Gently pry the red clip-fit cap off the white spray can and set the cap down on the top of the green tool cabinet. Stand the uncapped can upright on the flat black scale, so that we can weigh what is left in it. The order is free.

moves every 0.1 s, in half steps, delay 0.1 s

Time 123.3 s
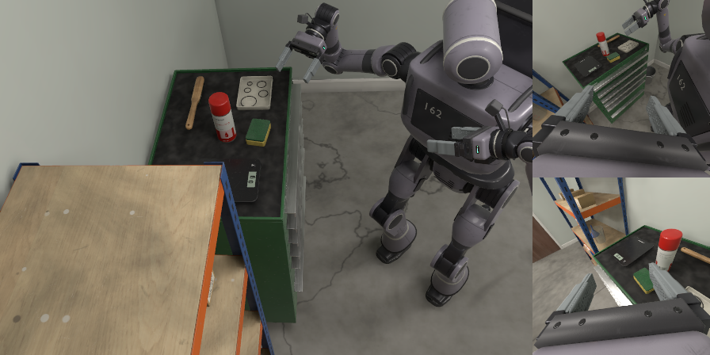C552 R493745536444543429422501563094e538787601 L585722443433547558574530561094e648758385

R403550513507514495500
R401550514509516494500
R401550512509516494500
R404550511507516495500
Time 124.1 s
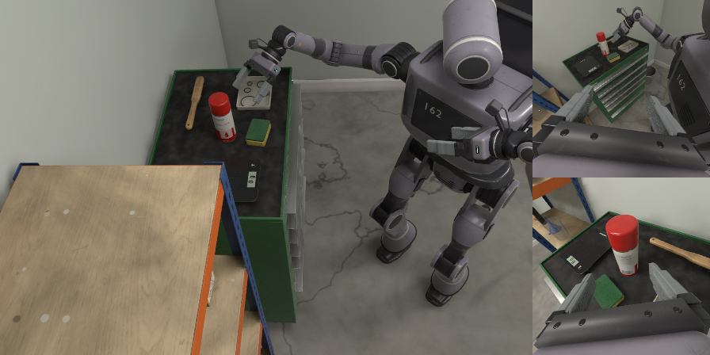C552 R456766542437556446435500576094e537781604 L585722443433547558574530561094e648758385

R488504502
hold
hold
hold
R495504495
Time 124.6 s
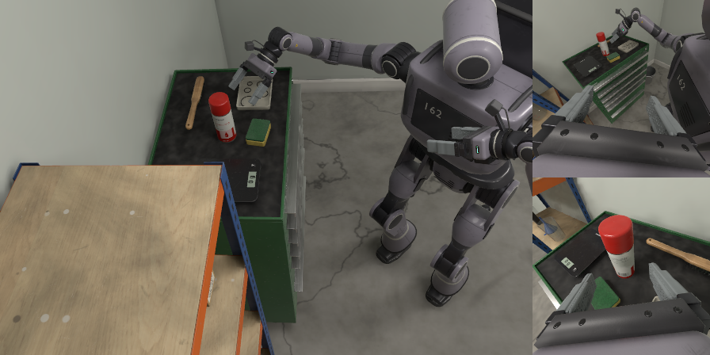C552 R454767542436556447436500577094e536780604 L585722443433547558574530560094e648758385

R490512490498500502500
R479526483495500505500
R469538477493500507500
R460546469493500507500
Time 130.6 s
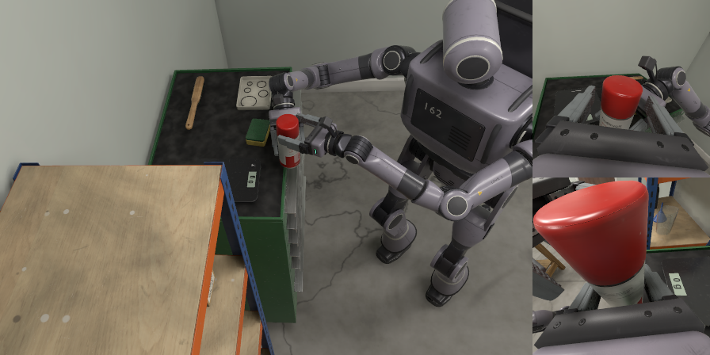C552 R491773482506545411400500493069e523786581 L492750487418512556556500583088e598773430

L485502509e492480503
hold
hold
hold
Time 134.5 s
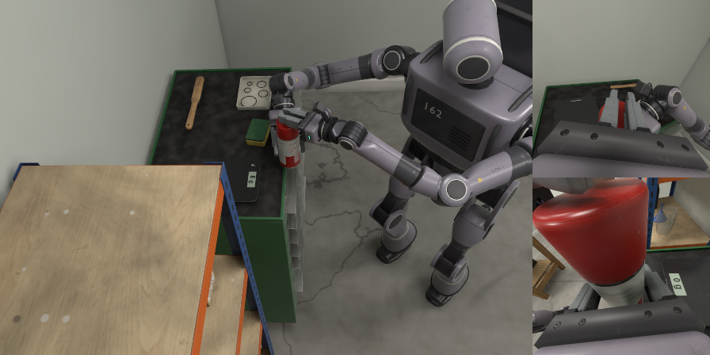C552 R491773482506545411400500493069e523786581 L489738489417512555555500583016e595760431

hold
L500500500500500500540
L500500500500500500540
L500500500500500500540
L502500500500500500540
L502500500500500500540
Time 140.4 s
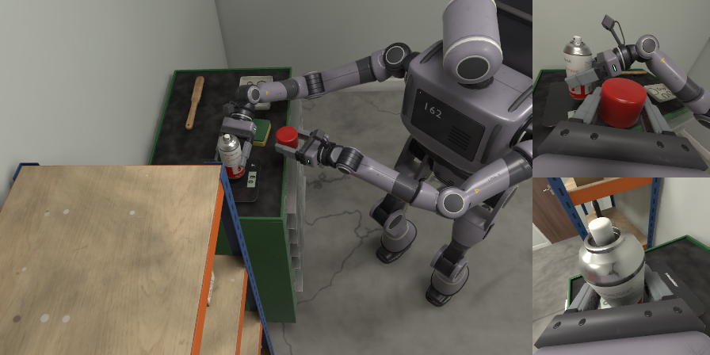C552 R443774476468545417407500536069e514779561 L488766489417512555555500583064e598776432

R452522494500510502500 L500544502
R473520499 L500528502
R487510498 L500516502
hold
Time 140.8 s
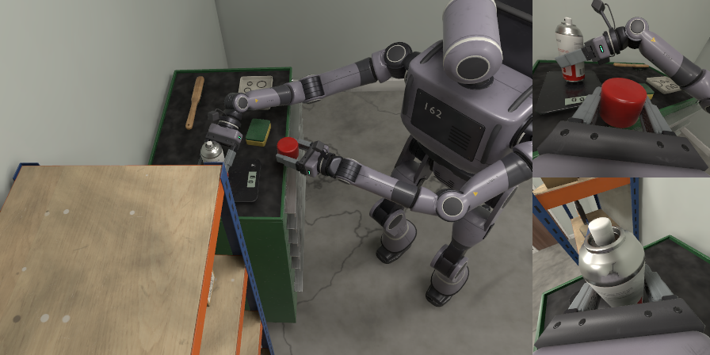C552 R432778475461545420410500543069e512777553 L488776490417512555555500583064e600781434

hold
hold
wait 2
R500502502
R500508502
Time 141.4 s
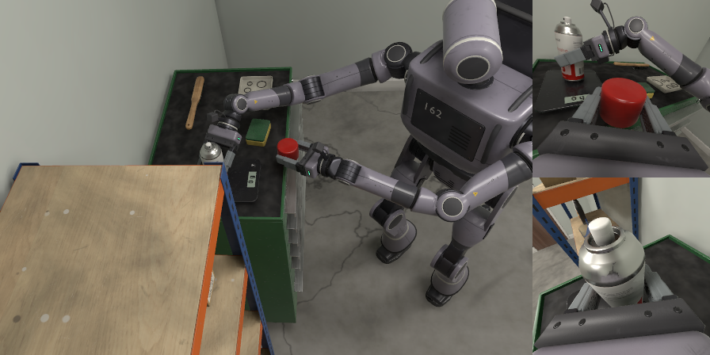C552 R431778475461545420410499544069e512776553 L488777490417512555555500583064e600782434

R500510500
R500510500
R502508500
R502510500
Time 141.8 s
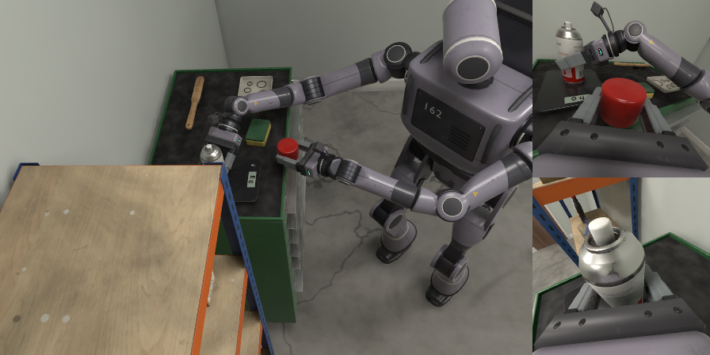C552 R431781475461545420410499544069e513777553 L488777490417512555555500583064e600782434

R502514500
R500498500
hold
R500498500
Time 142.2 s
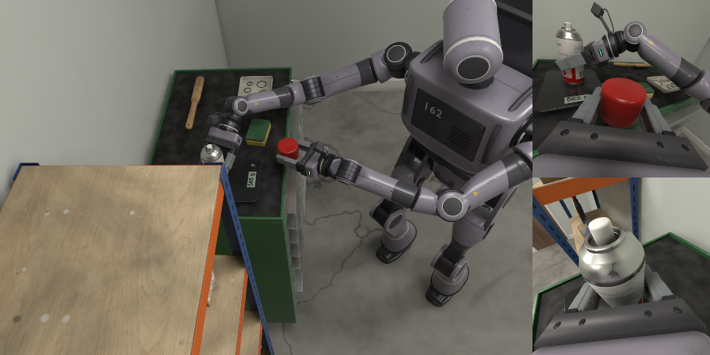C552 R431781475461545420410499544069e513778553 L488777490417512555555500583064e600782434

hold
hold
hold
R500500500500500500525
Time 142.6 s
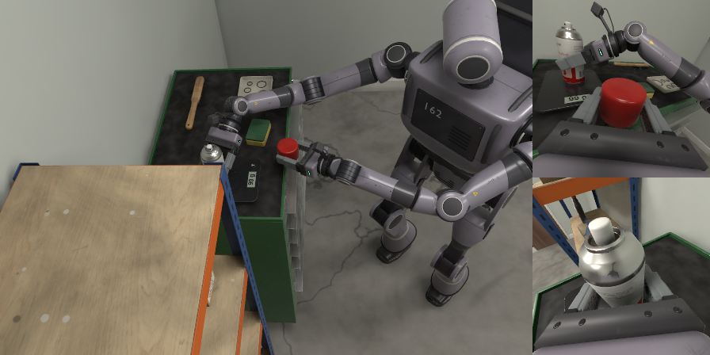C552 R431781475461545420410499544069e513778553 L488777490417512555555500583064e600782434

hold
hold
hold
hold
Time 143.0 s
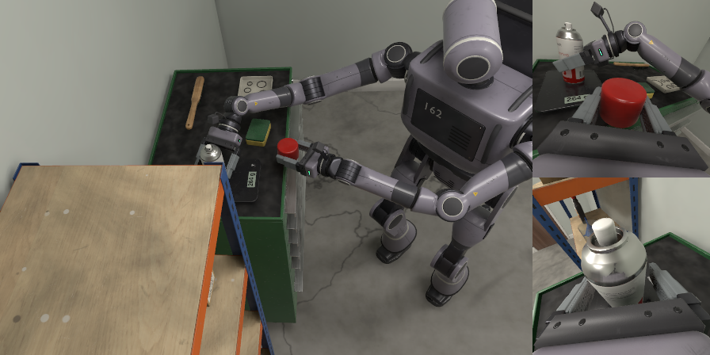C552 R431781475461545420410499544094e513777553 L488777490417512555555500583064e600782434

hold
hold
hold
R505496507
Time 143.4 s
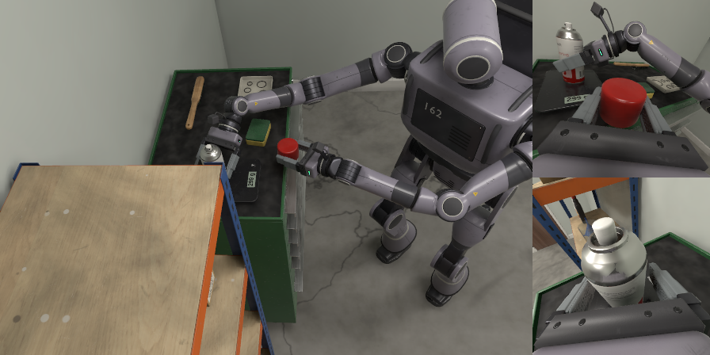C552 R431781475461545420410499544094e513778553 L488777490417512555555500583064e600782434

R512488520
R517478540504502497500
R526470556506502497500
R541462568508502497500
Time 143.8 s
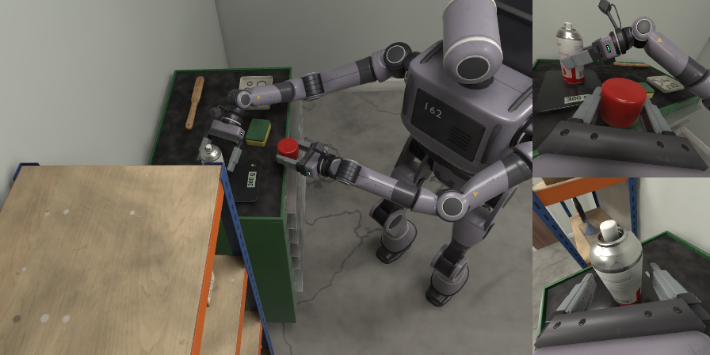C552 R434777481461547421410500545094e513778558 L488777490417512555555500583064e600782434

R554460572509502494500
R575464554513504492500
R592474528518504489500
R603482510520506488500
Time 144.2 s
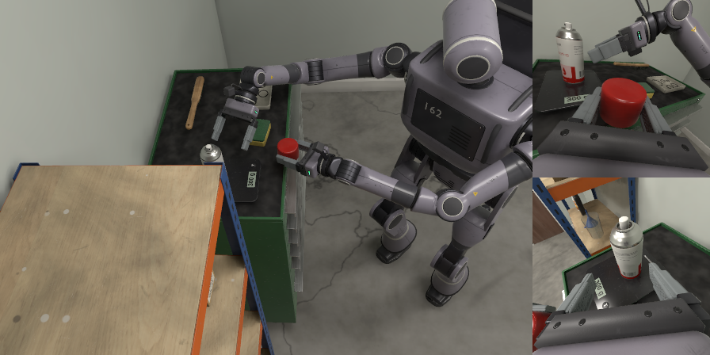C552 R448769493461555426412500547094e516776575 L488777490417512555555500583064e600782434

R604486504520506488500
R608488503522506486500
R606486501522506486490e492484491
R604486502522506488500e488486480
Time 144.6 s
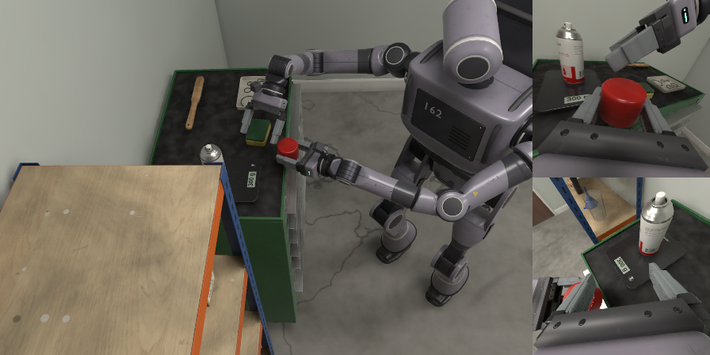C552 R471766494463569437414501552094e517771581 L488777490417512555555500583064e600782434

R600486500520506488500
R582488502516504489500
R561490501513504492500
R538494499507502495500
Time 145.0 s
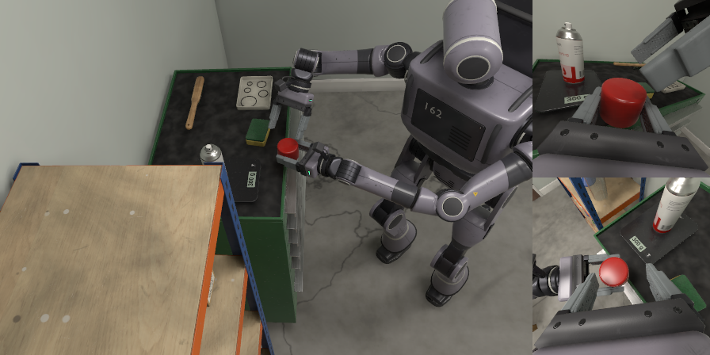C552 R490763494466579449417500555084e514768577 L488777490417512555555500583064e600782434

R520498498504500497500
hold
hold
hold
R497508494
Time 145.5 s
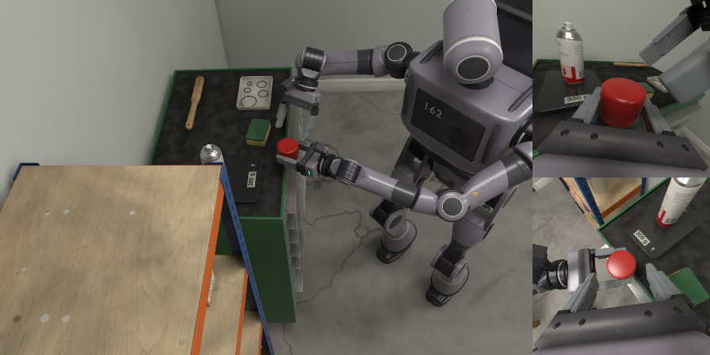C552 R494762494467581451417500556084e513767574 L488777490417512555555500583064e600782434

R496520489
R490538477
R484548470
R483550471
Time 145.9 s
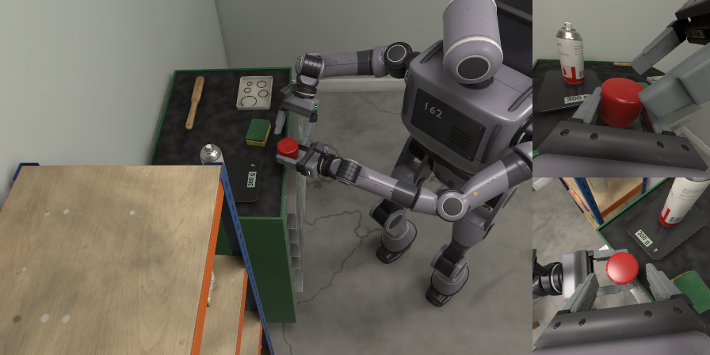C552 R492768490467581451417500556084e513769574 L488777490417512555555500583064e600782434

R483542475
R489528484
R495512493
R500504498
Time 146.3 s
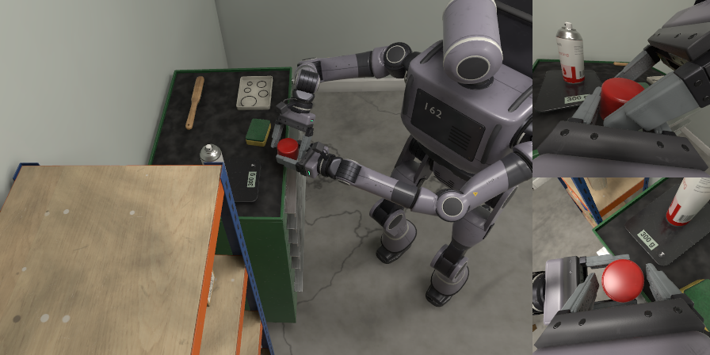C552 R489776486467581451417500556084e514773572 L488777490417512555555500583064e600782434

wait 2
R500500500500500500460
R500500500500500500460
R500500500500500500460
hold
R500500500500500500460
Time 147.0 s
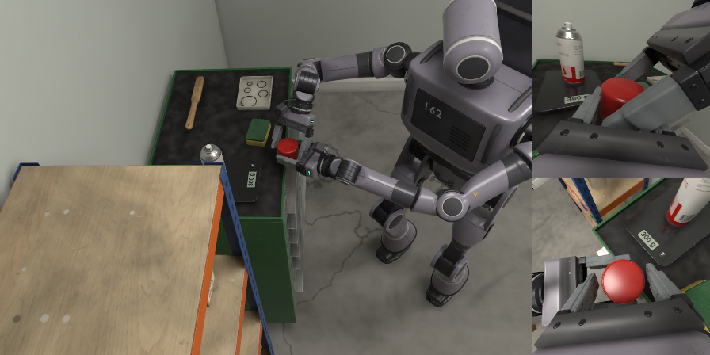C552 R489776486467581451417500556079e514773572 L488777490417512555555500583064e600782434

R504500497500500498490
R504500499500500498490
R502500500500500500490
hold
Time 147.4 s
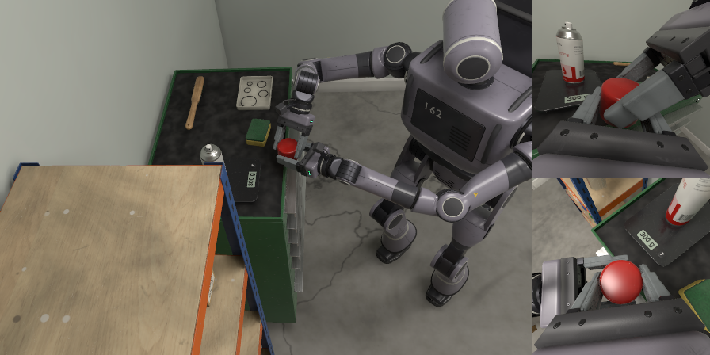C552 R489776486467581451417500556064e514773572 L488777489417512555556500583064e600782433

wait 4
L498500500500500500522
hold
R504500499500498498500
hold
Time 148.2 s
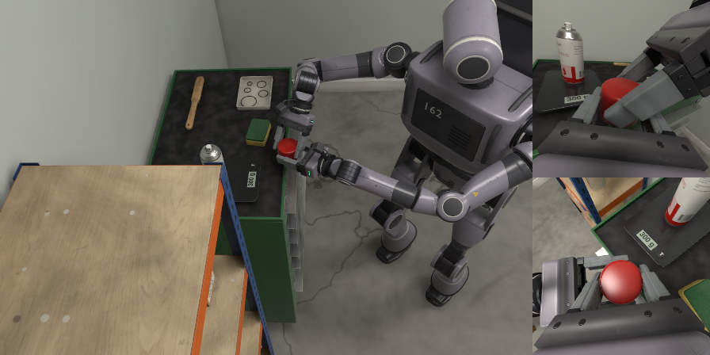C552 R489776486466581451417500556064e514773572 L488777489417512555556500583064e600782434

hold
R500498500
R494498503 L504498499
R485494509 L511498494
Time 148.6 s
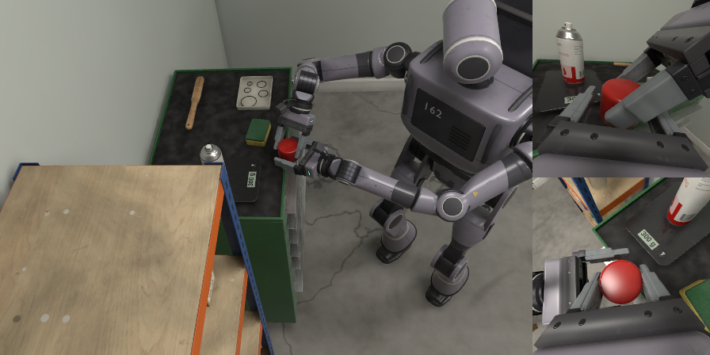C552 R489776486468581451417500556064e514773572 L488777489417512555556500583086e600782434

R469492520500504500500 L523498484
R451490535500510500500 L540496475
R434490549500518500500 L556492463
R420494561500526502500 L569490457
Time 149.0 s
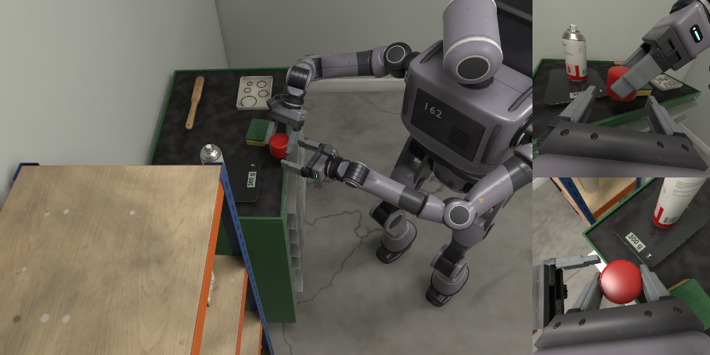C552 R481775492465581453420501560064e514771575 L494776485417512555555500583086e603784428

R414500566500530502500 L575488452
R411504569500532500500 L575490452
R411506569500530500500 L566490458
R411510569500528502500 L553492468
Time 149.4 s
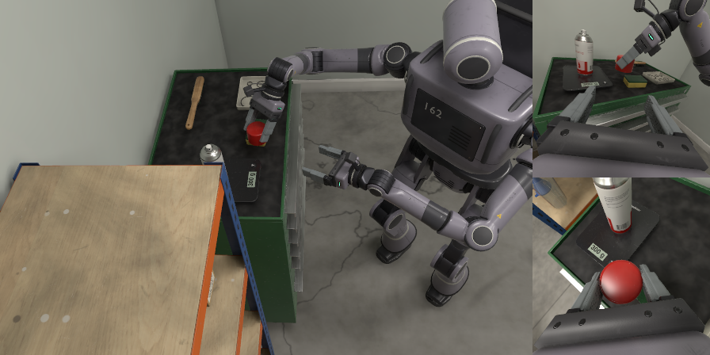C552 R462775507456581461435501576064e516769581 L510774475417512555555500583086e615789415

R413514569500528502500 L535494480
R413518569500528500500 L518496489
R421530559500524500500 L507498495
R435544548500520500500
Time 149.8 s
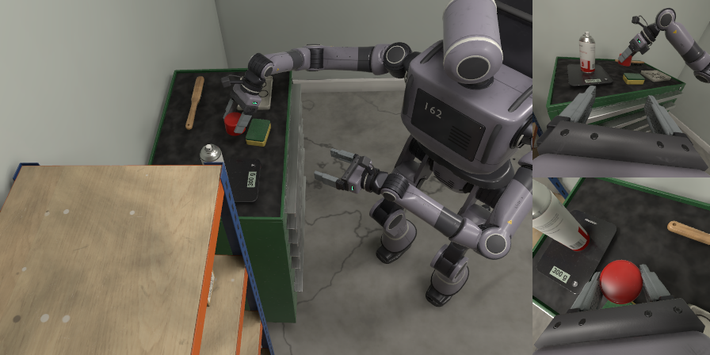C552 R444778522449581471452501588064e517767583 L516773470417512555555500583086e622791409

R457556534500514502500
R478558516
R493546505500502500500
R498526500
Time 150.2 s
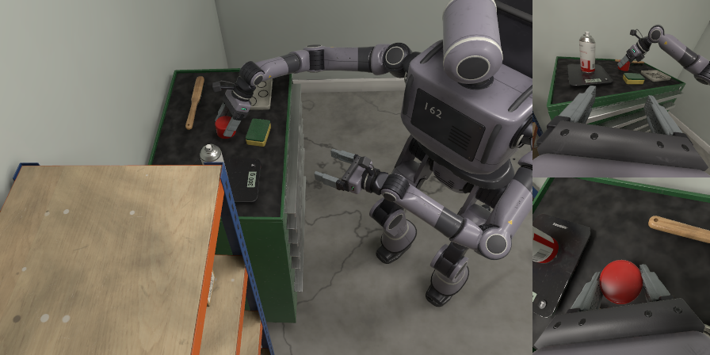C552 R436790528446581475459500591064e518770585 L516773470417512555556500583086e622791409

R500512500
hold
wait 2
R502502498
R500506498
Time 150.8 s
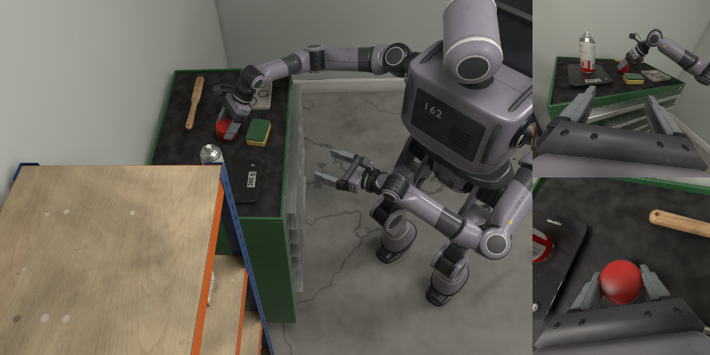C552 R436792528447581476459501591064e518771585 L516773470417512555556500583086e622791409

R500510500
R500512500
R500512500
R500512500
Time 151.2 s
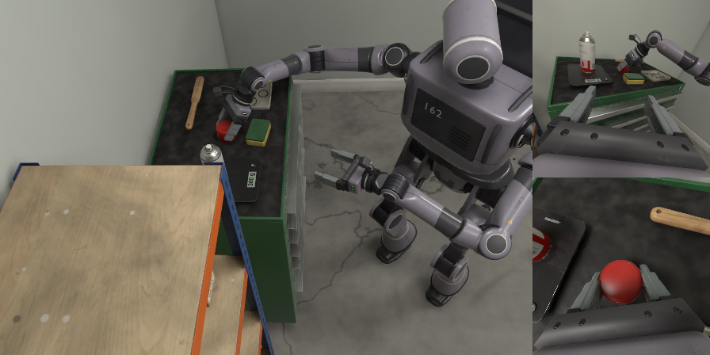C552 R436794528447581476459501591064e519771585 L516773470417512555556500583086e622791409

R500512500
R500500500
hold
hold
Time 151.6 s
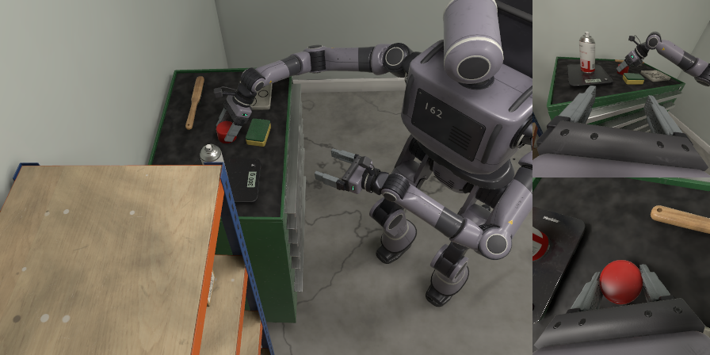C552 R436795528446581476459500591064e519771586 L517773470417512555556500583086e622791409

hold
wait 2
R500500500500500500522
hold
hold
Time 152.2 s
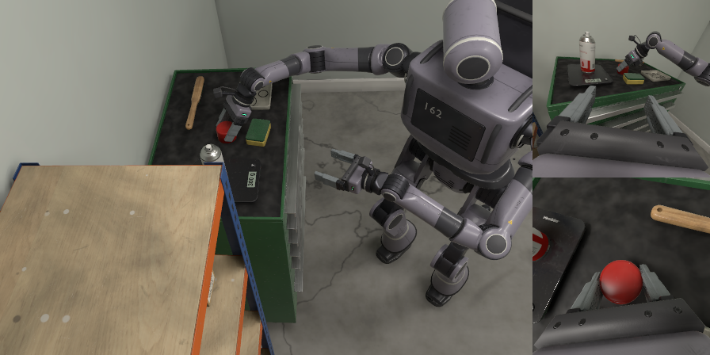C552 R436795528447581476459501591065e519771585 L516773470417512555556500583086e622791409

hold
R502498502
R507488505
R516474507
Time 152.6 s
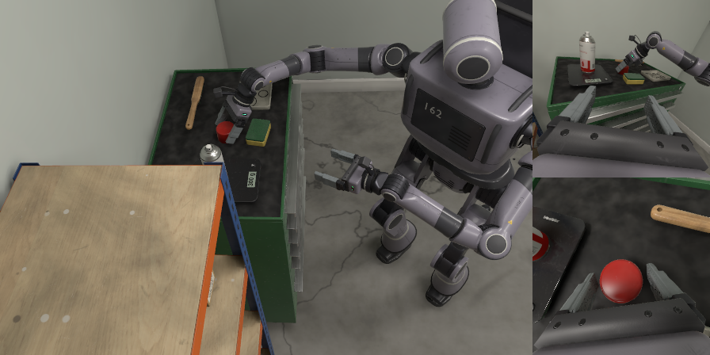C552 R436794528447581476459501591086e519771586 L516773470417512555556500583086e622791409

R529454513
R540436517
R547420522
R547420522502500500500
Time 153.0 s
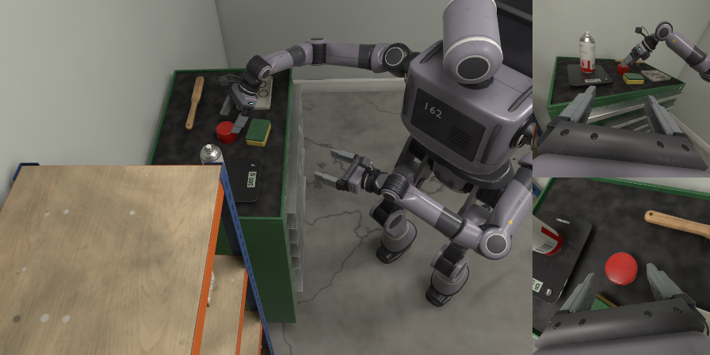C552 R443783531446581475459501591086e520767590 L516773470417512555556500583086e622791409

R540434519
R529450515
R516472509
R507488503
